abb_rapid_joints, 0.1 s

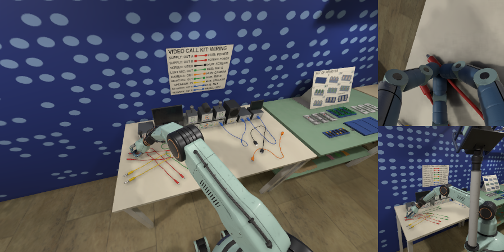R joints -22 66 59 -116 -38 -106, 612 430 15, 15 71 -69, -14 -68 -72, 2, tips 0 -11 147, 8 2 143, -8 3 142. Torso joints 277. Base. Head -14 44. Camera 52 190 731, 70 -17 -69, -24 -97 0
MoveAbsJ [-22.4,66.2,58.5,-115.6,-38.5,-106.3], vmax, fine, tool0;
g_MoveTo 1.9;
Set_thumb [0.0,-10.6,146.8];
Set_index [7.6,2.4,142.6];
Set_middle [-7.9,2.6,142.4];
Set_torso [276.7];
Set_base [0.0,0.0,0.0];
Set_head [-14.0,43.9];

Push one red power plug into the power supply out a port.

g_MoveTo 0.0;
Set_thumb [0.0,-7.4,146.0];
Set_index [-0.3,1.0,138.7];
Set_middle [-0.8,0.3,138.6];
Set_base [0.1,0.0,0.0];
